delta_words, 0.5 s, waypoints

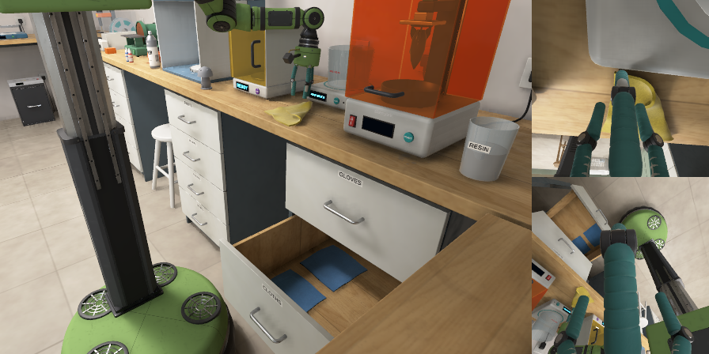R -124 -76 526, 0 100 0, -78 0 -62, 102. L 119 291 1153, -11 99 -8, 95 8 -29, 46. Camera 1196, -1 47 88, 100 1 0

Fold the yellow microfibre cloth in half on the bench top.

R right 0 open 1 L left 65 up 54 near 72 tipaway 5 cw 7 tipright 7 open 14
